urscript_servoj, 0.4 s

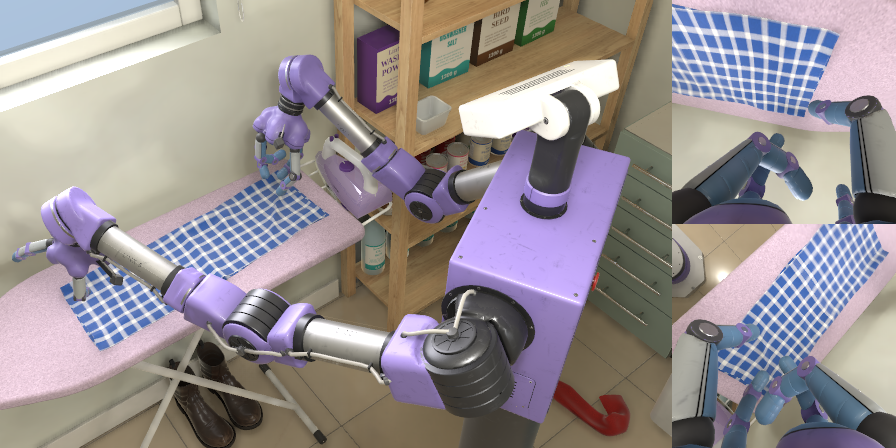R joints 40 11 90 94 -150 96, 691 -248 162, 24 33 -91, 91 -41 9, 43, tips 0 -60 179, -26 0 113, 0 3 174, -47 0 179. L joints 66 -2 42 45 -101 -27, 884 167 163, 38 -25 -89, -41 82 -41, 52, tips 0 59 179, -25 0 114, 0 -12 179, -139 0 161. Camera -71 834 1255, 34 -64 -69, -89 -45 -2
servoj([0.6961, 0.1910, 1.5667, 1.6320, -2.6149, 1.6776]) # right
rq_move(198) # right
set_thumb([0.000, -0.060, 0.179]) # right
set_index([-0.026, 0.000, 0.113]) # right
set_middle([0.000, 0.003, 0.174]) # right
set_ring([-0.047, 0.000, 0.179]) # right
servoj([1.1449, -0.0345, 0.7289, 0.7788, -1.7673, -0.4626]) # left
rq_move(187) # left
set_thumb([0.000, 0.059, 0.179]) # left
set_index([-0.025, 0.000, 0.114]) # left
set_middle([0.000, -0.012, 0.179]) # left
set_ring([-0.139, 0.000, 0.161]) # left

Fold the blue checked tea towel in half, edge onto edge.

servoj([0.6924, 0.2278, 1.5785, 1.6420, -2.5953, 1.6591]) # right
servoj([1.1663, -0.0210, 0.6954, 0.7704, -1.7324, -0.4956]) # left
set_index([-0.026, 0.000, 0.114]) # left
set_middle([0.000, -0.013, 0.179]) # left
